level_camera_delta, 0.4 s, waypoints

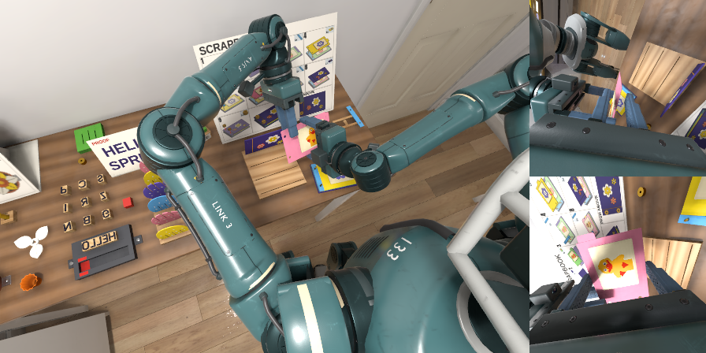R 135 542 318, -38 62 69, 29 79 -54, 93. L 81 513 325, 29 79 -54, -38 62 69, 26. Base. Camera 1596, 4 93 36, 100 -4 0

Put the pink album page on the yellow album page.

R539517495479507492487 L482489517517504509500
